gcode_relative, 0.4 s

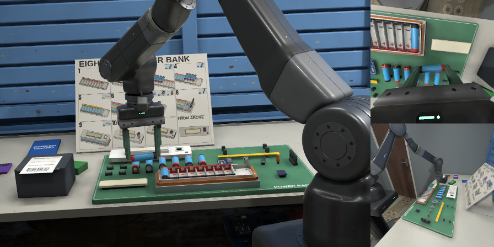R 588 236 79, 0 0 -100, 4 100 0, 64. Camera -613 470 476, 93 -27 -26, -29 -96 -4

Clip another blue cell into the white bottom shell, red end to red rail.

G91 G1 X-31.5 Y-21.8 Z-0.2 A-0.1 B-0.1 C-38.6 S50.9
